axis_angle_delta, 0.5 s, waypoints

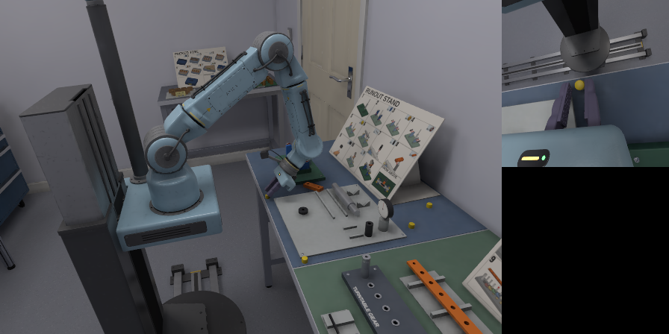R 362 42 22, -71 1 -71, 2 100 0, 21. Base. Camera 165 -891 611, 13 88 -46, 98 -19 -8

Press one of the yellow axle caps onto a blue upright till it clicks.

position: -0.5 0.1 -1.0; rotation: -0.25 -0.92 -0.30 0.1
base: 0.0 0.0 0.0
